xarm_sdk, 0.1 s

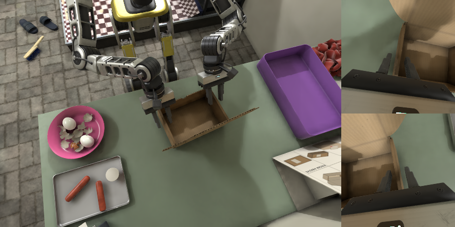R 599 -64 868, 58 8 -81, 14 -99 0, 36. L 565 155 869, 58 7 -81, 12 -99 0, 36. Base. Camera 793 -127 1498, -32 14 -94, 29 96 4
right.set_servo_cartesian([599.1, -64.3, 868.1, 179.9, -35.8, 8.1])
right.set_gripper_position(278)
left.set_servo_cartesian([565.5, 155.4, 869.2, 179.8, -36.0, 6.8])
left.set_gripper_position(278)
base.move(0.0, 0.0, 0.0)

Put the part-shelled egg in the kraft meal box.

right.set_servo_cartesian([569.3, -86.6, 899.2, 179.6, -34.7, 8.7])
left.set_servo_cartesian([528.2, 162.6, 904.3, 179.9, -35.3, 4.2])
base.move(-0.1, 0.0, 0.0)
